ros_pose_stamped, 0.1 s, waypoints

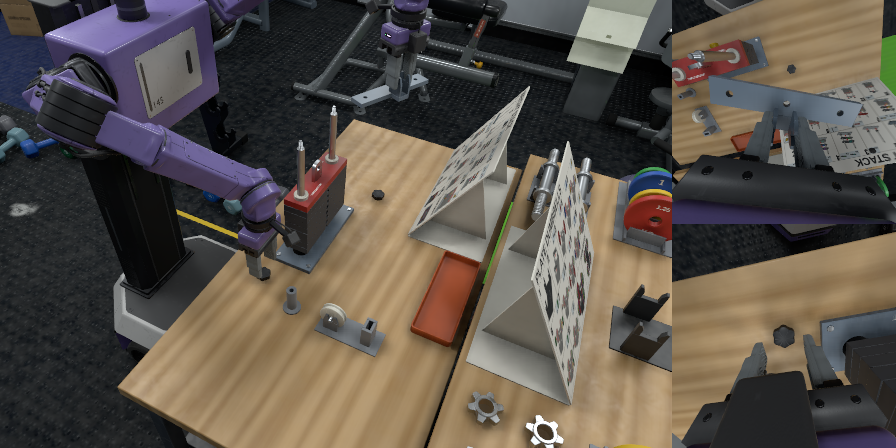R 482 -194 792, 0 0 -100, 0 100 0, 50. L 626 158 1116, 0 0 -100, 44 90 0, 30. Base. Camera 923 -804 1631, -29 66 -69, 90 44 5
right_pose: {position: {x: 0.4825, y: -0.1937, z: 0.7922}, orientation: {x: -0.001, y: 1.000, z: 0.001, w: 0.000}}
right_gripper: {position: 0.0503}
left_pose: {position: {x: 0.6262, y: 0.1583, z: 1.1162}, orientation: {x: 0.228, y: 0.974, z: -0.001, w: 0.002}}
left_gripper: {position: 0.0300}
base: {forward: 0.0000, left: 0.0000, turn_left: 0.000}

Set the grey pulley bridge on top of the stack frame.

right_pose: {position: {x: 0.4817, y: -0.1941, z: 0.7927}, orientation: {x: -0.001, y: 1.000, z: 0.002, w: 0.004}}
left_pose: {position: {x: 0.6116, y: 0.1077, z: 1.1280}, orientation: {x: 0.124, y: 0.992, z: 0.000, w: 0.001}}
left_gripper: {position: 0.0000}
